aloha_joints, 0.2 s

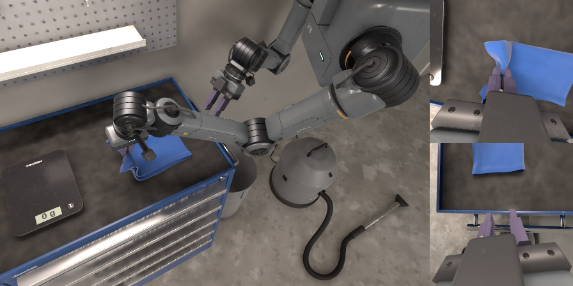R joints 6 3 -48 127 0 -96 13, 370 70 1040, 43 33 -84, 61 -79 0, 30. L joints 33 -6 9 88 3 -108 -68, 622 230 1041, 22 -17 -96, -86 -50 -11, 8. Torso joints 510. Camera 458 693 1718, -11 -58 -80, -99 4 10
[0.584, -0.112, 0.150, 1.532, 0.053, -1.892, -1.193, 0.08, 0.106, 0.051, -0.845, 2.209, -0.005, -1.680, 0.219, 0.32, 0.510]

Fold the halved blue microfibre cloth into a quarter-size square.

[0.503, -0.119, 0.087, 1.693, 0.050, -1.942, -1.151, 0.05, 0.106, 0.052, -0.847, 2.209, -0.005, -1.679, 0.221, 0.32, 0.510]
